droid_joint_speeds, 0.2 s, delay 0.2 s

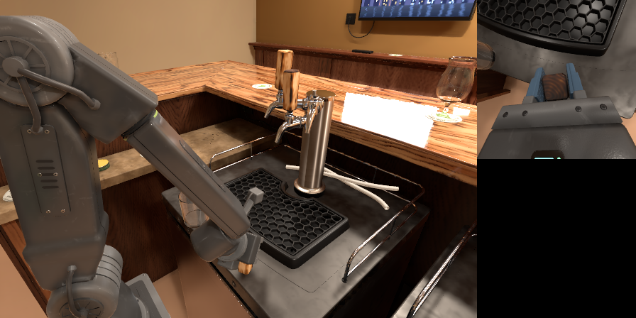R joints 22 2 146 90 31 -129, 290 -16 73, 61 30 -73, 44 -90 0, 34. Camera 31 -350 523, 52 70 -48, 79 -61 -3

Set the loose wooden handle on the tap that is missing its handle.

[-0.18, -0.29, -0.08, -0.49, -0.08, 0.74, 0.69]
